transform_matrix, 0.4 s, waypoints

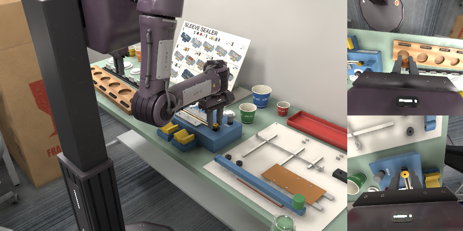R 326 -158 83, 0 0 -100, -98 18 0, 29. L 248 295 181, 0 0 -100, 5 100 0, 17. Base. Camera -479 -870 779, 56 65 -52, 73 -68 -6
right matrix: -0.176 -0.984 0.001 0.326 -0.984 0.176 0.001 -0.158 -0.001 -0.001 -1.000 0.083; gripper: 0.029
left matrix: -0.999 0.054 -0.004 0.248 0.054 0.999 -0.004 0.295 0.004 -0.004 -1.000 0.181; gripper: 0.017
base: 0.000 0.000 0.000

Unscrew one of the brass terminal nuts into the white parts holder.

right matrix: -0.703 -0.711 0.001 0.328 -0.711 0.703 -0.008 -0.159 0.005 -0.006 -1.000 0.082
left matrix: -0.999 0.044 0.002 0.248 0.044 0.999 0.000 0.295 -0.002 0.000 -1.000 0.181; gripper: 0.000
